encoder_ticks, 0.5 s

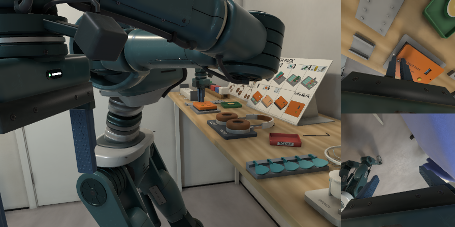R joints 88 18 73 113 85 107 48, 164 -571 1075, 0 0 -100, 0 -100 0, 110. L joints 59 118 -102 76 117 -57 -5, 80 726 895, -1 0 -100, 73 -69 -1, 12. Torso joints 421. Base. Camera 340 -756 1200, -28 93 -24, 96 28 -4
3049,2255,2875,3332,3012,3269,2599,110,2716,3389,888,2910,3380,1398,1989,12,421,0,0,2048

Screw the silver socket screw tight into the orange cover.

3049,2255,2875,3332,3012,3269,2599,110,2672,3384,901,2908,3412,1414,2272,12,421,0,0,2048
